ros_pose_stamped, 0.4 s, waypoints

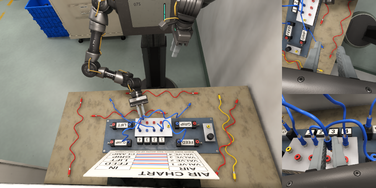R 587 -57 130, 90 25 -36, 27 -96 1, 12. L 422 113 493, 11 -21 -97, -99 -12 -9, 30. Base. Camera 948 52 1048, -49 -12 -87, -5 99 -11
right_pose: {position: {x: 0.5871, y: -0.0566, z: 0.1303}, orientation: {x: -0.817, y: -0.115, z: -0.560, w: 0.075}}
right_gripper: {position: 0.0122}
left_pose: {position: {x: 0.4216, y: 0.1128, z: 0.4927}, orientation: {x: 0.738, y: -0.664, z: 0.112, w: 0.041}}
left_gripper: {position: 0.0299}
base: {forward: 0.0000, left: 0.0000, turn_left: 0.000}

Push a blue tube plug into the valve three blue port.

right_pose: {position: {x: 0.6384, y: -0.0454, z: 0.1021}, orientation: {x: -0.819, y: -0.096, z: -0.562, w: 0.065}}
right_gripper: {position: 0.0000}
left_pose: {position: {x: 0.4223, y: 0.1120, z: 0.4925}, orientation: {x: 0.738, y: -0.664, z: 0.112, w: 0.041}}
base: {forward: -0.0001, left: 0.0000, turn_left: 0.000}
